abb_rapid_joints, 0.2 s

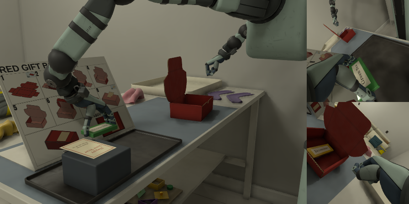R joints 123 56 20 99 6 -14 -73, 507 -295 923, -7 16 -98, 85 52 3, 0, tips 29 55 86, 17 35 53, 4 34 54, -8 32 49. L joints 105 50 -8 67 -42 -58 -93, 395 425 855, -18 -7 -98, -21 98 -3, 81, tips 11 14 101, 18 -94 101, 3 -94 102, -10 -95 100. Torso joints 785. Base. Camera -275 858 1123, 70 -68 -23, -70 -72 1
T_ROB_R: MoveAbsJ [123.3,55.9,19.7,98.9,5.6,-14.1,-72.6], vmax, fine, tool0;
T_ROB_R: g_MoveTo 0.0;
T_ROB_R: Set_thumb [29.0,54.5,85.9];
T_ROB_R: Set_index [17.4,35.2,53.3];
T_ROB_R: Set_middle [4.4,34.2,54.2];
T_ROB_R: Set_ring [-8.2,31.6,49.3];
T_ROB_L: MoveAbsJ [105.1,49.6,-8.3,67.4,-41.6,-57.6,-92.6], vmax, fine, tool0;
T_ROB_L: g_MoveTo 80.6;
T_ROB_L: Set_thumb [11.4,14.4,100.8];
T_ROB_L: Set_index [17.8,-93.9,101.2];
T_ROB_L: Set_middle [3.2,-94.5,102.1];
T_ROB_L: Set_ring [-10.2,-94.9,99.8];
Set_torso [785.0];
Set_base [0.0,0.0,0.0];

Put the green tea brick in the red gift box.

T_ROB_R: MoveAbsJ [123.2,55.9,19.7,98.8,5.5,-14.2,-72.6], vmax, fine, tool0;
T_ROB_R: Set_thumb [29.3,54.8,85.6];
T_ROB_R: Set_index [17.2,35.3,53.8];
T_ROB_R: Set_middle [4.4,34.2,54.0];
T_ROB_R: Set_ring [-8.2,31.6,49.2];
T_ROB_L: MoveAbsJ [110.9,45.4,-14.2,76.8,-41.7,-51.6,-93.2], vmax, fine, tool0;
T_ROB_L: Set_thumb [11.5,1.4,103.8];
T_ROB_L: Set_index [17.7,-85.2,104.1];
T_ROB_L: Set_middle [3.2,-90.3,103.1];
T_ROB_L: Set_ring [-10.5,-91.1,101.0];
Set_base [0.0,-0.1,0.0];
